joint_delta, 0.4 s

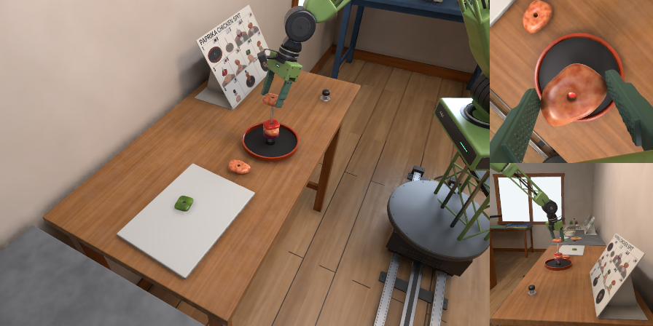R joints -8 32 100 15 31 146, 901 152 193, 29 17 -94, 51 -86 0, 73. Torso joints 605. Base. Camera 967 1106 815, 2 -72 -69, -100 -2 -1

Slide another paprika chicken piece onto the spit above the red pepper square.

R500503503503494496497 B500500500
